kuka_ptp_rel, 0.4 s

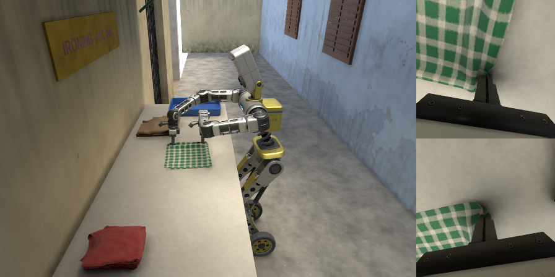R joints 87 20 -101 65 -88 74 46, 558 -107 15, 6 5 -100, -1 -100 -5, 2. L joints 79 -6 -93 86 -103 91 92, 353 -104 17, 3 5 -100, -1 -100 -5, 2. Torso joints 346. Base. Camera 467 1630 923, -8 -89 -45, -100 9 -1

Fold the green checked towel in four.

R: PTP_REL {A1 1.43, A2 0.58, A3 0.48, A4 1.40, A5 0.44, A6 1.27, A7 0.67}
R: GRIP(0.0)
L: PTP_REL {A1 1.33, A2 0.29, A3 1.23, A4 1.19, A5 1.13, A6 1.33, A7 0.56}
L: GRIP(0.0)
